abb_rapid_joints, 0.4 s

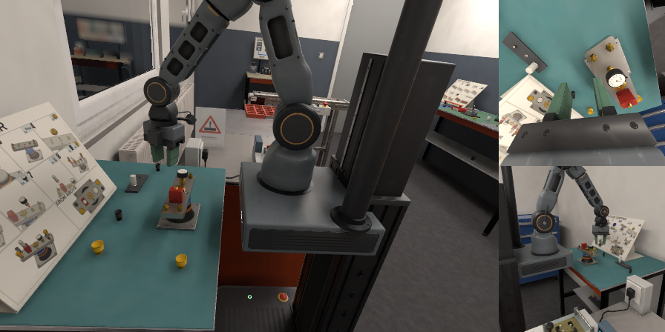R joints 10 15 130 1 35 105, 395 -55 148, 0 1 -100, -90 43 0, 37. Torso joints 552. Base. Camera 234 634 480, -10 -89 -44, -99 6 10
MoveAbsJ [9.5,14.9,129.8,0.5,35.4,105.3], vmax, fine, tool0;
g_MoveTo 37.2;
Set_torso [552.3];
Set_base [0.0,0.0,0.0];

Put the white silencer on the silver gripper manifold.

MoveAbsJ [12.6,27.7,115.9,0.0,36.4,67.2], vmax, fine, tool0;
g_MoveTo 33.3;
Set_base [-0.1,0.0,0.0];
